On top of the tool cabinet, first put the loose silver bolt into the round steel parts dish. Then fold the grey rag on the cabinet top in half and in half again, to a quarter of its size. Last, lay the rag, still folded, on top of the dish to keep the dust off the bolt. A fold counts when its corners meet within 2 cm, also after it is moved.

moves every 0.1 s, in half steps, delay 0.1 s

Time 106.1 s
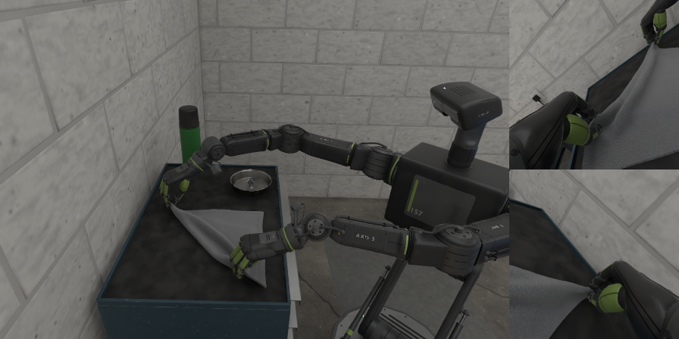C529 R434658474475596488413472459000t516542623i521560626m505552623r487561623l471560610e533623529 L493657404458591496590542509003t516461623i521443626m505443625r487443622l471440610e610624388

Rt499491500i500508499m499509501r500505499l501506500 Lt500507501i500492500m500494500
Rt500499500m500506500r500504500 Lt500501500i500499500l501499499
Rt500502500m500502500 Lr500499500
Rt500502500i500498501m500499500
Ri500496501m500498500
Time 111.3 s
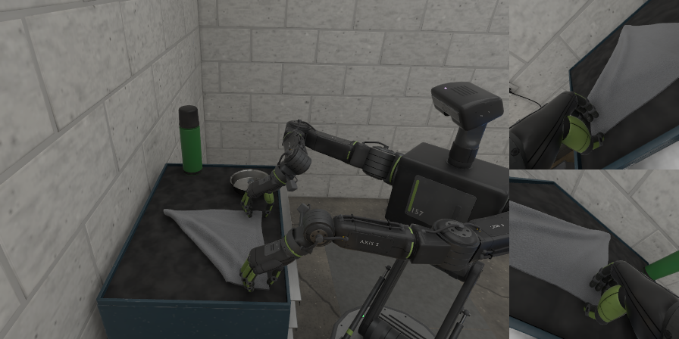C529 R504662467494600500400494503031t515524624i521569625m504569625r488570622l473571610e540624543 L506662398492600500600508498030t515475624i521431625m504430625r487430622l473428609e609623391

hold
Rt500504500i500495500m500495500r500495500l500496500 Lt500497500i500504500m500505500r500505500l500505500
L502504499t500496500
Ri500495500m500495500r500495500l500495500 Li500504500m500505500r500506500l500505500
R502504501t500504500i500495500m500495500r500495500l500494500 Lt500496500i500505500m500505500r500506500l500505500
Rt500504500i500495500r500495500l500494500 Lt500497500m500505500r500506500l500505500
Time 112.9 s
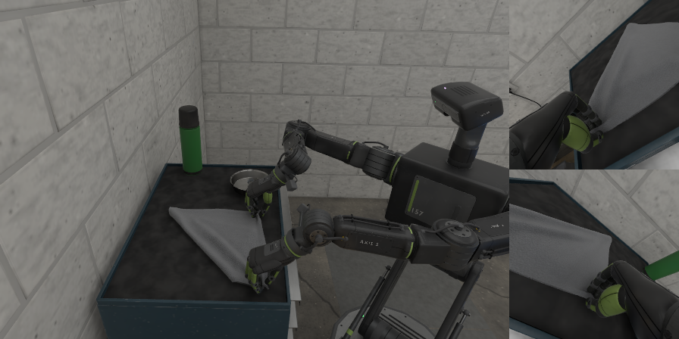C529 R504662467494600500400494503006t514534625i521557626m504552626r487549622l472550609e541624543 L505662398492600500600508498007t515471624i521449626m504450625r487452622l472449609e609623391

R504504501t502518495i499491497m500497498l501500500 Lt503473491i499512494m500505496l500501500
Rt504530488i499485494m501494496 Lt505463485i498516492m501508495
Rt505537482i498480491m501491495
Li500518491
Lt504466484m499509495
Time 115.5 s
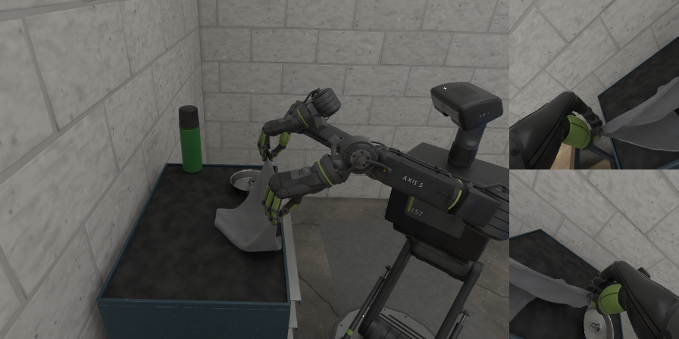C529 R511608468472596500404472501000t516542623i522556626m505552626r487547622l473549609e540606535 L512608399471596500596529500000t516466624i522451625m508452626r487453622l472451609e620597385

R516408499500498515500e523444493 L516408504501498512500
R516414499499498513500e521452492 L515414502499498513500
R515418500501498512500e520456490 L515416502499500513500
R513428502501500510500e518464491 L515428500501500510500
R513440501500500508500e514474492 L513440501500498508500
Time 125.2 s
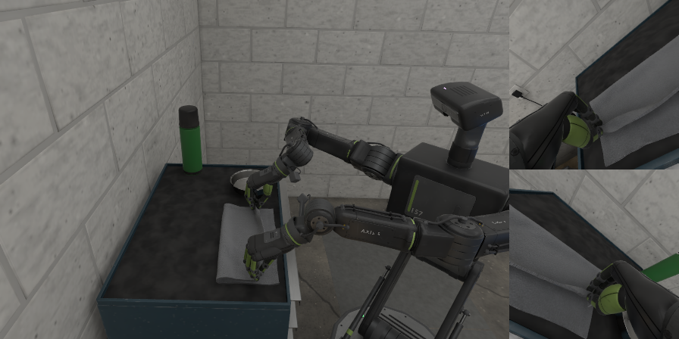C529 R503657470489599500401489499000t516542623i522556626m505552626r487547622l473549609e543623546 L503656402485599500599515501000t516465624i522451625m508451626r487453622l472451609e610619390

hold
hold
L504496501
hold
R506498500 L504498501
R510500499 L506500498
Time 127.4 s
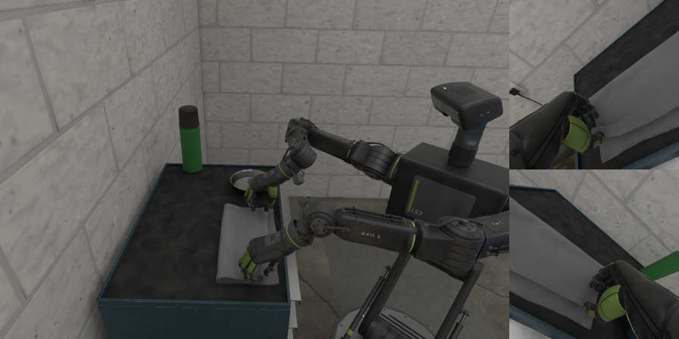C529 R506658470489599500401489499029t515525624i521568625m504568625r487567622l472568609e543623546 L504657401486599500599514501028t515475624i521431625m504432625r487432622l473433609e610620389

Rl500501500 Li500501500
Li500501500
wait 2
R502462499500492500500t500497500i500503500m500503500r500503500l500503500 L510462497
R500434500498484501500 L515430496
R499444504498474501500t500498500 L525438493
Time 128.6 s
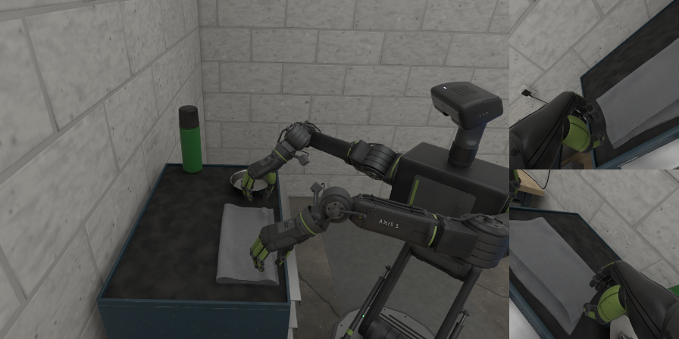C529 R504648471488599494407487466032t515523625i521570625m504570625r488571621l473573609e548629552 L511646399485599499599515501026t515474624i521433625m504432626r487432622l472430609e616612381

R495492505499462502500 L530484489
R497492503497462503500e516530512 L530486489
R495494505499464502500e510528507 L530486489
R495494505499464502500 L531486491
R495500504498462501500 L531486491
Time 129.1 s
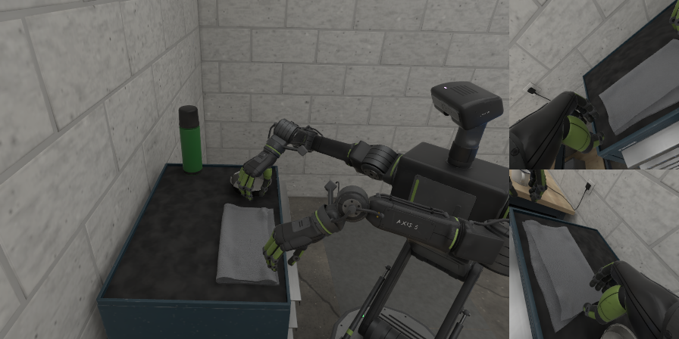C529 R502647472490599489424485437032t515523625i521570625m504570625r488571621l473573609e552636556 L519642396484599499599516501026t515474624i521433625m504432626r487432622l472430609e622609373

R495502504498464501500 L530482489501500502500
R495506505499464502500 L530480489
R497508505497464503500 L530480489
R497510505497462503500 L528480490
R495508505499462502500 L529480492
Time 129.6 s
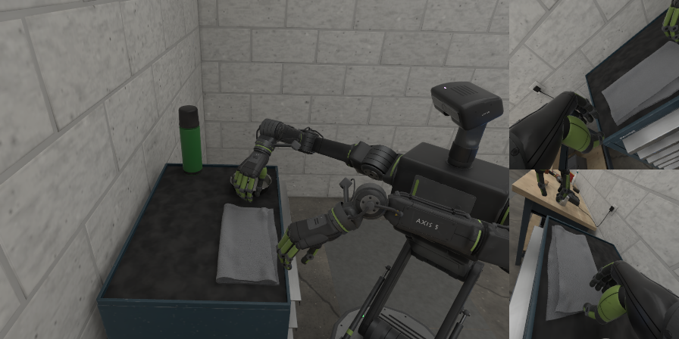C529 R500649473493599484450483415032t515523625i521570625m504570625r488571621l473573609e553639557 L526638393483599500599517501026t515474624i521433625m504432626r487432622l472430609e628607367

R495508504499464502500 L529480492
R495508504499464502500 L530480489e523484487
R495508504499464502500 L530480489
R495508505499462502500 L530480489499500502500
R495508505498464501500 L530480489
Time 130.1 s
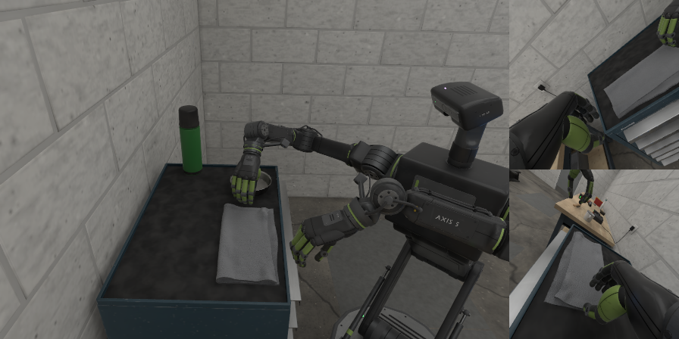C529 R498652474497598481481481404032t515523625i521570625m504570625r488571621l473573609e552636555 L533633391483599500599517501026t515474624i521433625m504432626r487432622l472430609e635603363

R497508503498466501500 L528482490
R498504501499478502500 L519488495
hold
R502498501
hold
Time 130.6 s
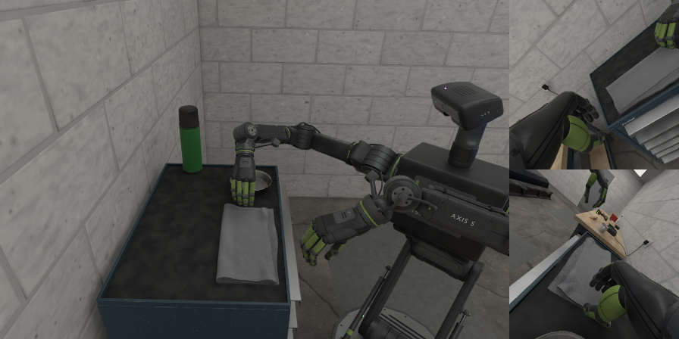C529 R497654474500598480501480402032t515523625i521570625m504570625r488571621l473573609e549632553 L537630389482598499598518501026t515474624i521433625m504432626r487432622l472430609e639602360

hold
hold
R504510499498500501500
R504524499
R504532501
R502528501
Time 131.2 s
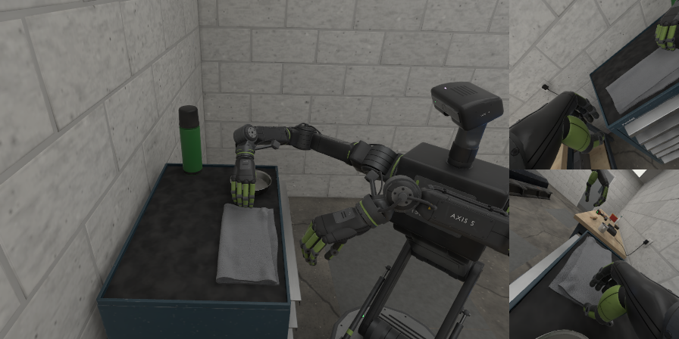C529 R497656474500598480501480402032t515523625i521570625m504570625r488571621l473573609e549633554 L537630389482598499598518501026t515474624i521433625m504432626r487432622l472430609e639602360

R502518501
hold
hold
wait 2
R504500499
R504502499
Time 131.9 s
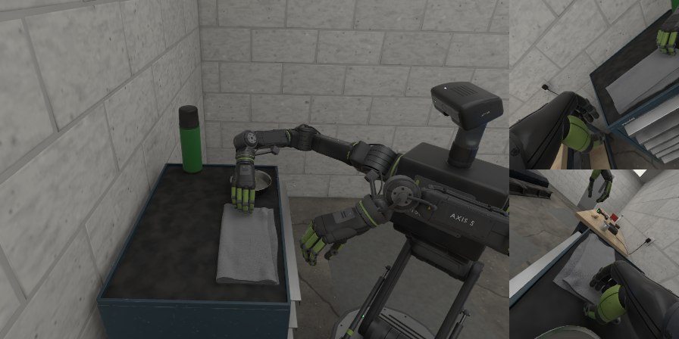C529 R497661475500598479501479402032t515523625i521570625m504570625r488571621l473573609e550634554 L537630389483598499598517501026t515474624i521433625m504432626r487432622l472430609e639602360

R504502499
R502502499
R502504499
hold
R504502499
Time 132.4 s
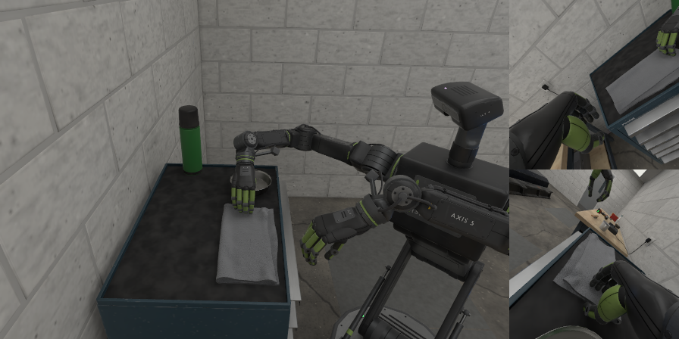C529 R497661474500598479501479402032t515523624i521570625m504570625r488571621l473573609e550634554 L537630390482598499598518501026t515474624i521433625m504432626r487432622l472430609e639602360

hold
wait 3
Rt500506500i500495500m500495500r500496500l500495500
hold
Rt500506500i500495500m500495500r500496500l500495500
Rt500505500i500495500m500495500r500496500l500495500
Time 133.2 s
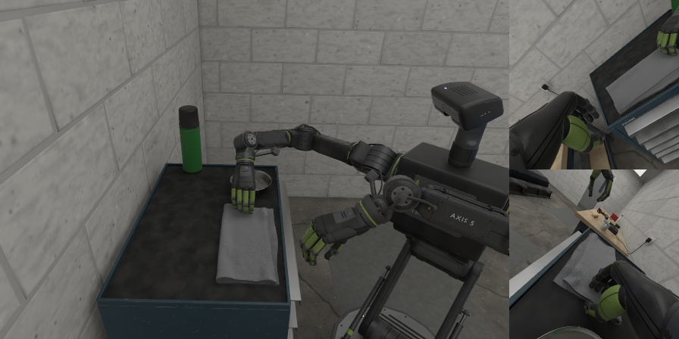C529 R497662474500598480501480402024t515528624i521566625m504566625r488567621l473568609e550634554 L537630389483598499598517501026t515474624i521433625m504432626r487432622l472430609e639602360

R502502499t500504500i500495500m500495500r500496500
Rt500504500i500495500m500495500r500496500l500496500
Rt500505500i500495500m500495500r500496500l500496500
R504502501t500505500i500494500m500495500r500496500l500496500
Rt500506500i500494500m500494500r500496500l500495500
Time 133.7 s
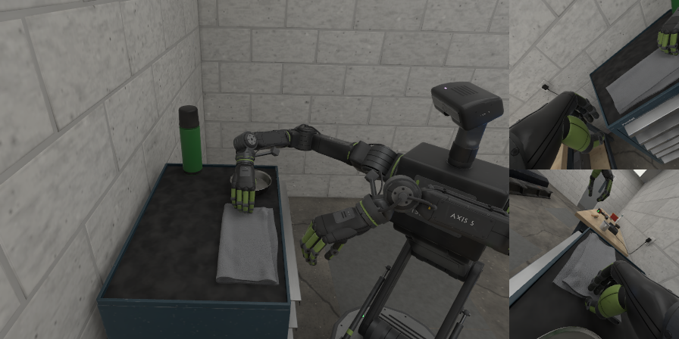C529 R497662474500598479501479402012t515533625i521560626m504560626r488561621l472562609e550634554 L537630389482598499598518501026t515474624i521433625m504432626r487432622l472430609e639602360

Rt500506499i500493499m500494499r500496500l500496500
R502502499t500506499i500492499m500493499r500496500l500495500
Rt500506499i500493499m500493499r500496500l500495500
R502504501i500493498r500496500l500495500
Rt501508498i499494498m500497498r500491500l500494500
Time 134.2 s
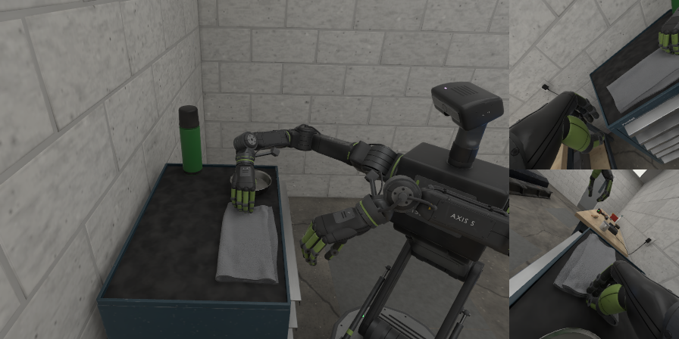C529 R497662474500598479501479402002t515537625i522553626m504554627r488555621l472554609e550634554 L537630389482598499598518501026t515474624i521433625m504432626r487432622l472430609e639602360

Rt502522492i498487495m500493496
Rt504533484i498481491m501489494
R502502501t505536481i498478490m501488494
hold
hold
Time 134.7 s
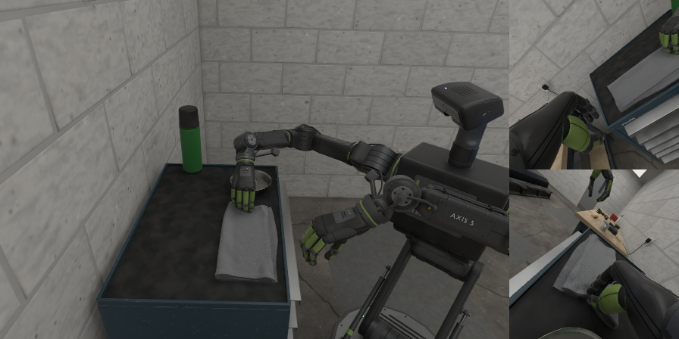C529 R497662474500598479501479402000t514540624i521552626m504553625r488547622l472549609e550634554 L537630390482598499598518501026t515474624i521433625m504432626r487432622l472430609e639602360

hold
R504486499500500500500
R503474497
R503466495
R503466495
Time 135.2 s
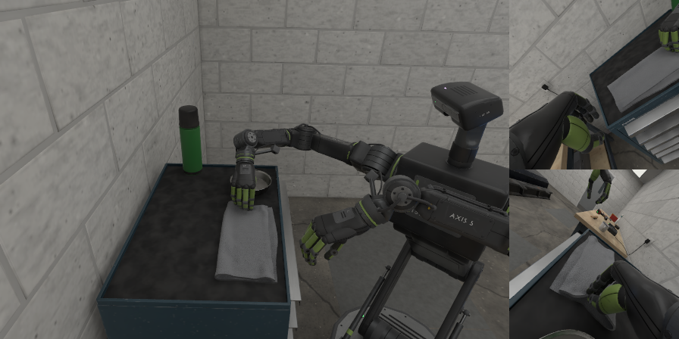C529 R497659474500598479501479402000t514541624i521551626m504553625r488547622l472549609e550633554 L537631389483598499598517501026t515474624i521433625m504432626r487432622l472430609e639602360

R503474497
hold
hold
hold
R513504502
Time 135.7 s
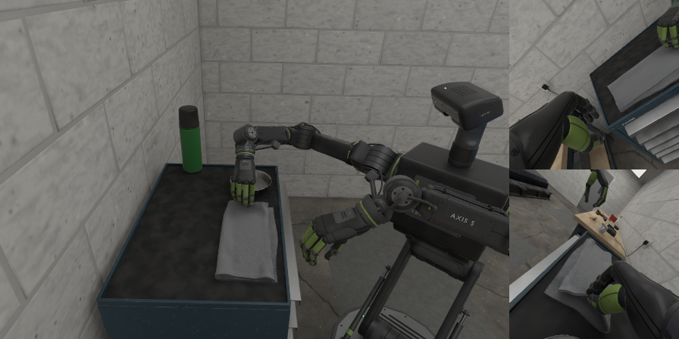C529 R497655473500598479501479402000t514541624i521551626m504553625r488547622l472549609e549632553 L537630389482598499598518501026t515474624i521433625m504432626r487432622l472430609e639602360

R522512504504500499500
R520518505510502499500
R511520503516502499500
R505514503513500501500
hold
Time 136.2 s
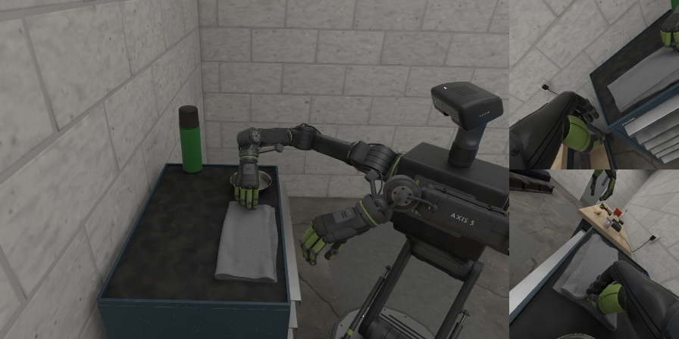C529 R500659474500599487500487401000t514541624i521551626m504552625r488547622l472549609e550633554 L537630390482598499598518501026t515474624i521433625m504432626r487432622l472430609e639602360

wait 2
R504494499t505529486i498483492m500493496r499502500l500502501
R502492499t503510495i499498498m500503499r499508500l498510501
R500490500t501488501i500515500m500511500r499518501l499520501
R501492502t501479501i500520500m500515500r500520500l500522500
R501492502t502477501i500520499m500515500r501513500l501514499
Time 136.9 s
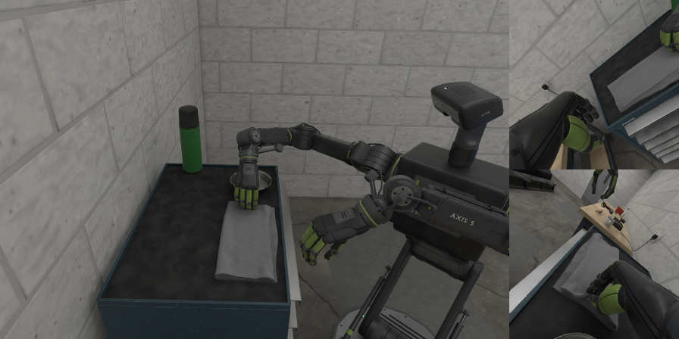C529 R500659475500599488501488401000t514541623i521555626m504557625r487555622l470559610e549633554 L537630389483598499598517501026t515474624i521433625m504432626r487432622l472430609e639602360

R501492502t500487500i500510499m500511500r501510500l502507499
R498492501t500497500i500502500m500505500l501503499
R498492501r500504500
R499492502
R501492502
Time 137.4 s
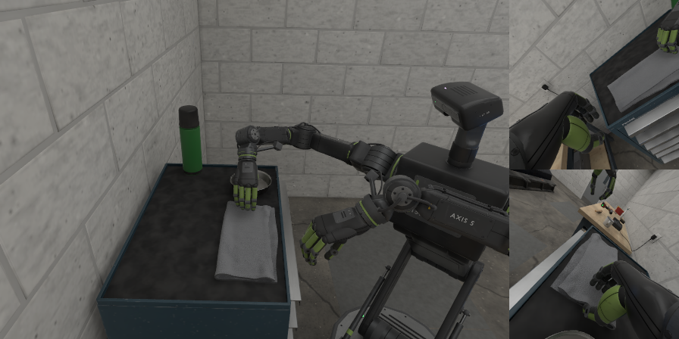C529 R499658475500599488501488401037t515521624i521573626m504572625r488572622l472575609e549632553 L537630389483598499598517501026t515474624i521433625m504432626r487432622l472430609e639602360

hold
hold
hold
R502512501502498501500
R503526503504498501500
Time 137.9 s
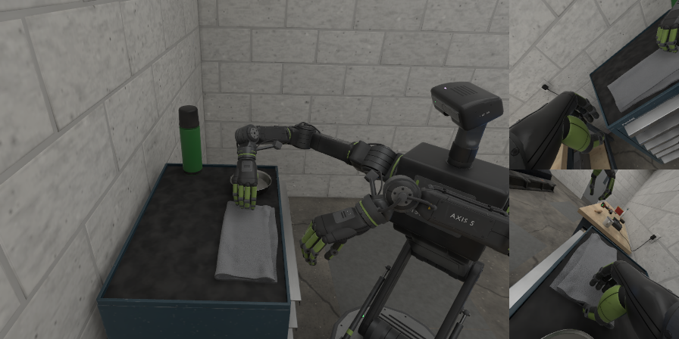C529 R498657475500599488501488401036t515521624i521572626m504572625r488573622l472575609e549632553 L537630389483598499598517501026t515474624i521433625m504432626r487432622l472430609e639602360

R503520503
hold
R504498499
hold
hold
R502500499
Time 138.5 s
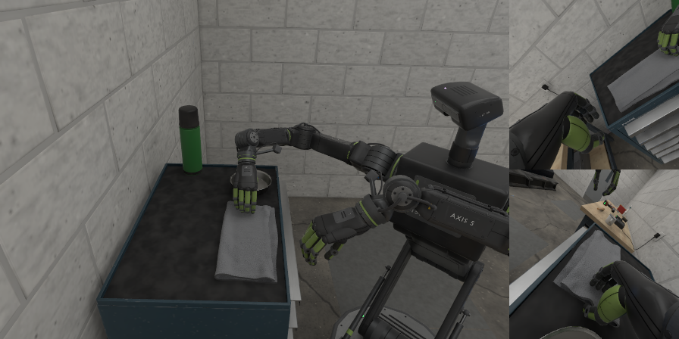C529 R498661476500599490501490401036t515521624i521572626m504572625r488573622l472575609e549632553 L537630389483598499598518501026t515474624i521433625m504432626r487432622l472430609e639602360

R502502499
R504504499
R504504499
R504504501
hold
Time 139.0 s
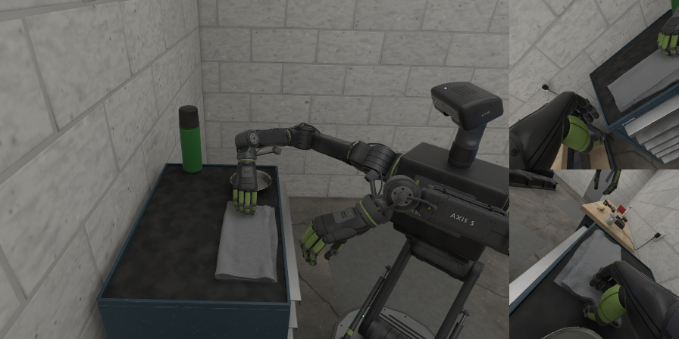C529 R498662475500599489501489401036t515521624i521572626m504572625r488573622l472575609e549632553 L537630389482598499598518501026t515474624i521433625m504432626r487432622l472430609e639602360

R502504499
hold
Ri499501500
Rm500500501
hold
Rm501501501
hold
Ri500500499
Rt500505500i501495500m500495500r500495500l500494500
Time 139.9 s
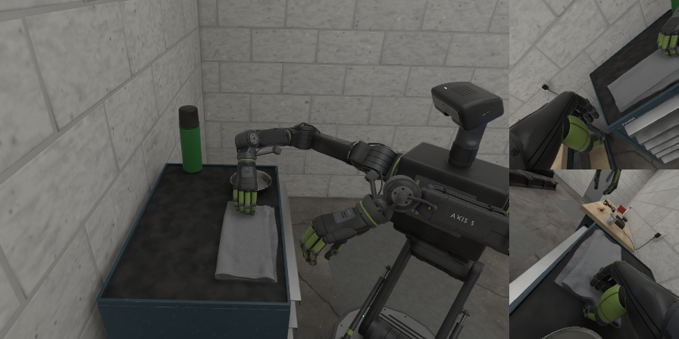C529 R498662475500599490502490401036t515521624i520572625m505572626r488573622l472575609e549632553 L537630389482598499598518501026t515474624i521433625m504432626r487432622l472430609e639602360

R504504499498500501500
R503504497496500501500m499494500r500495500l500494500
R503502497t500505500i500495500m500494500r500495500l500495500
R503504497496500499500t500505500i500494500m500494500r500495500l500495500
R503504495496500499500t500505500i500494500m500494500r500495500l500495500
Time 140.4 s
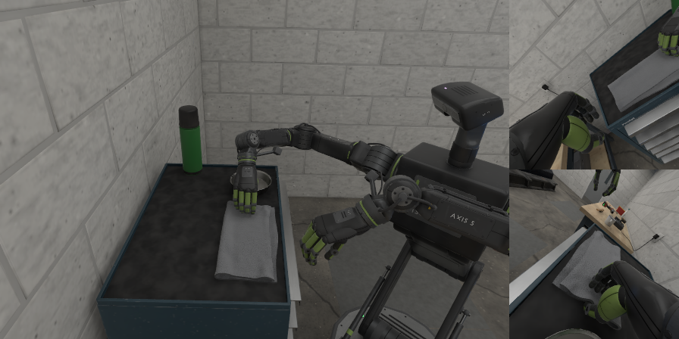C529 R498662475499599488502488401025t515526625i521566626m504565626r488566622l472567609e549632554 L537630389482598499598518501026t515474624i521433625m504432626r487432622l472430609e639602360

R503504497496500499500t500505500i500494500m500494500r500494500l501495500
R503504495496500499500t500506500i500494500m500494500r500495500l501495500
R503504495496500499500t500506500i500494500m500494500r500494500l500495500
R501504498496500501500t500506499i500493499m500493499r500494500l500495500
R501504498496500501500t500506499i500493499m500493499r500494500l500495500
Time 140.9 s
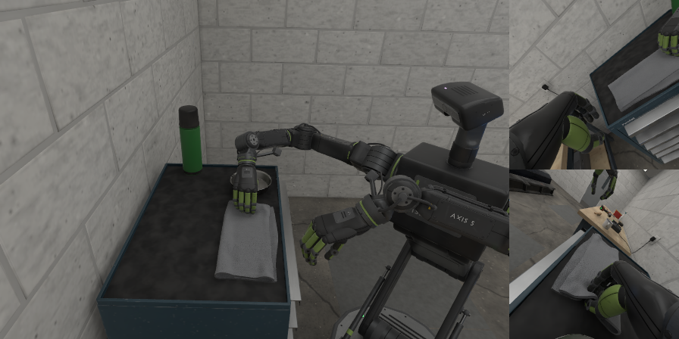C529 R498662473500599483502483401011t515532625i521558626m504557626r488557622l472559609e549633554 L537630389482598499598518501026t515474624i521433625m504432626r487432622l472430609e639602360

Rt500507499i500493499m500493499r500494500l500495500
Rr500494500l500495500
R502504501t499501500i499494499m500499499r500494499l500495500
Ri499493498l500496500
Rt500515496i499492497m500494498
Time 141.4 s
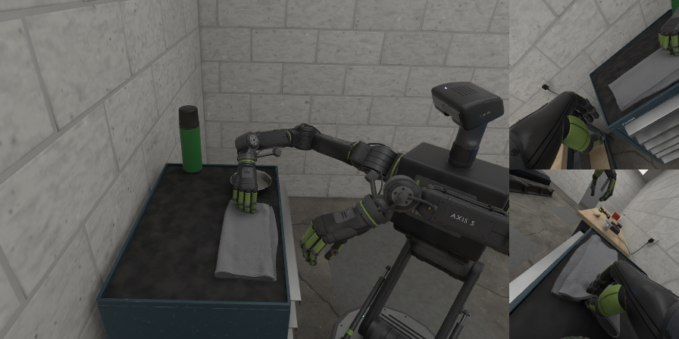C529 R498662473499598481502481402005t516533625i521553626m504553626r487548622l472551609e550633554 L537630389482598499598518501026t515474624i521433625m504432626r487432622l472430609e639602360

Rt502529489i498486494m501491497r500499500
Rt504538481i498481490m501488494
Rt504536482i499479490
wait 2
Rt504535482i499478490m502489495
hold
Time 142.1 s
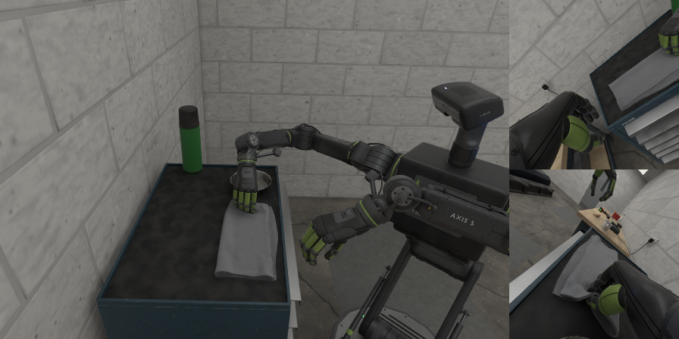C529 R498662473500598481502481402000t515538624i520553626m503551625r487547622l472549609e550633554 L537630389482598499598518501026t515474624i521433625m504432626r487432622l472430609e639602360

R502496499500500500500
R504484499
R505474496
R505462495
R504460493502500499500
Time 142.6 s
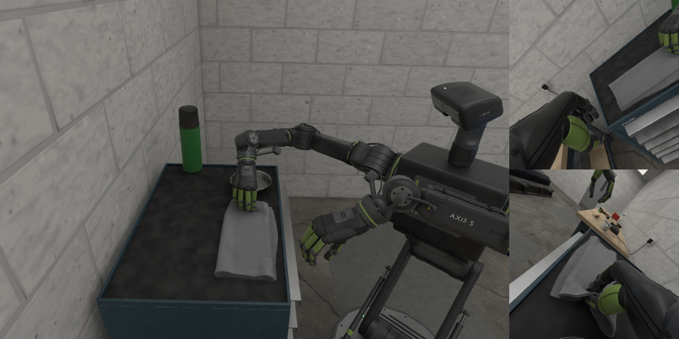C529 R498659472500598481502481402000t517538624i522553626m506551626r487547622l472549609e549633554 L537631389483598499598517501026t515474624i521433625m504432626r487432622l472430609e639602360

R503472495
hold
hold
hold
hold
hold
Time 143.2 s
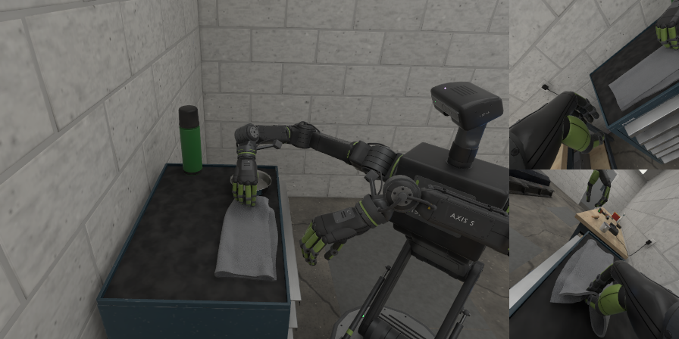C529 R498654472500598482502482402000t517538624i522553626m507551626r487547622l472549609e548631552 L537630389483598499598517501026t515474624i521433625m504432626r487432622l472430609e639602360

R503472480
R501448460
R499438446
R498444442
R498448440502502499500
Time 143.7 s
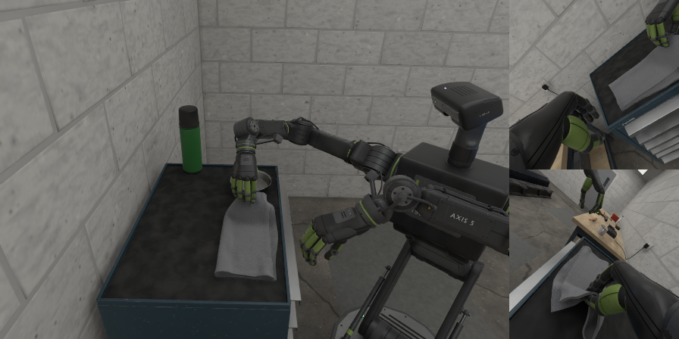C529 R498644463500598482502482402000t517538624i522553626m507551626r487547622l472549609e544625548 L537630389483598499598518501026t515474624i521433625m504432626r487432622l472430609e639602360

R498450440
R499452440e481446454
R501452437501500502500e482448451
R500454435501500502500
R502464433
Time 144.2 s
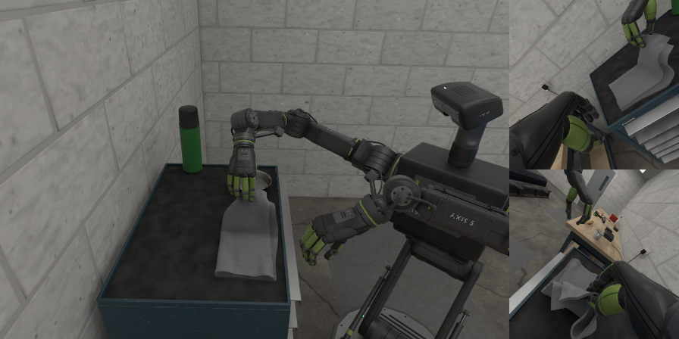C529 R497632447500599484501484401000t517537624i522553626m507551626r487547622l472549609e539611536 L537630390482598499598518501026t515474624i521433625m504432626r487432622l472430609e639602360

R503478430
R503494429498500501500
R503514430496500501500
R502532435
R502544443496500501500e488506466
